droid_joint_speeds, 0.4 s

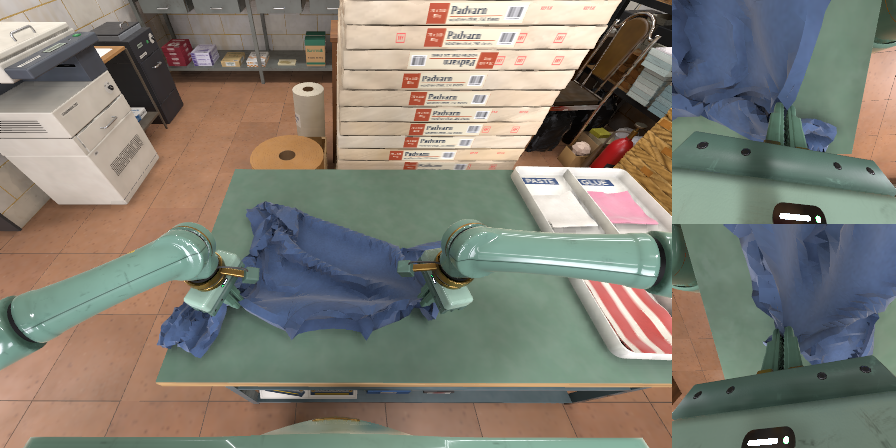R joints 69 49 -99 114 84 -78 -11, 371 -192 910, 5 10 -99, 97 23 7, 4. L joints 36 49 -59 113 83 -99 -25, 370 220 901, 5 -10 -99, -94 33 -7, 3. Torso joints 436. Base. Head 0 50. Camera 114 0 1469, 64 0 -77, 0 -100 0

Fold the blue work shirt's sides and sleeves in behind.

[0.21, 0.17, 0.13, 0.21, 0.13, -0.06, -0.03, 0.98, 0.22, 0.11, 0.11, 0.25, 0.23, -0.11, 0.34, 0.99, 0.000, 0.000, 0.000, 0.000, 0.00, 0.00]
